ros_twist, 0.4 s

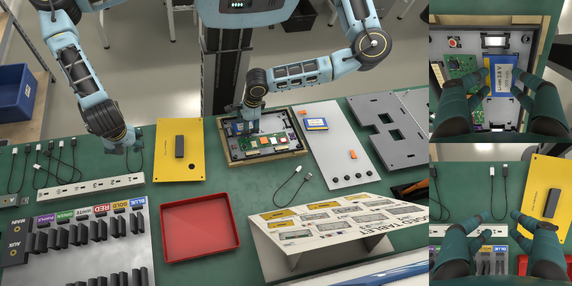R 361 -423 941, -25 -1 -97, -2 100 0, 31, tips 19 -24 131, 19 24 131, -19 24 131, -19 -24 131. L 286 -11 843, 0 0 -100, -100 -1 0, 36, tips 19 26 131, 19 -26 131, -19 -26 131, -19 26 131. Base. Camera 797 -270 1631, -49 14 -86, 20 98 5

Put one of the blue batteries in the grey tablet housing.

right_twist: {linear: {x: 0.000, y: 0.000, z: 0.000}, angular: {x: 0.00, y: 0.00, z: 0.00}}
right_gripper: {position: 0.031}
right_thumb: {thumb_x: 0.000, thumb_y: 0.000, thumb_z: 0.000}
right_index: {index_x: 0.000, index_y: 0.000, index_z: 0.000}
right_middle: {middle_x: 0.000, middle_y: 0.000, middle_z: 0.000}
right_ring: {ring_x: 0.000, ring_y: 0.000, ring_z: 0.000}
left_twist: {linear: {x: -0.002, y: -0.001, z: 0.001}, angular: {x: 0.00, y: 0.00, z: 0.00}}
left_gripper: {position: 0.060}
left_thumb: {thumb_x: 0.000, thumb_y: 0.030, thumb_z: 0.000}
left_index: {index_x: 0.000, index_y: -0.036, index_z: 0.002}
left_middle: {middle_x: 0.000, middle_y: -0.037, middle_z: 0.003}
left_ring: {ring_x: 0.000, ring_y: 0.037, ring_z: 0.003}
cmd_vel: {linear: {x: 0.000, y: 0.000}, angular: {z: 0.000}}
